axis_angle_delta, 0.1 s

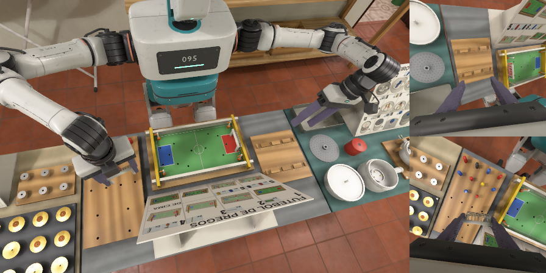R 441 -267 109, 0 0 -100, -29 96 0, 76. L 391 363 139, 0 -34 -94, 0 -94 34, 76. Base. Camera 672 -116 747, -43 18 -89, 23 97 8

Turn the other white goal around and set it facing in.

right position: -1.0 1.5 0.0; rotation: 0.05 -0.03 1.00 9.0; gripper: 6.6
left position: 0.0 0.0 0.0
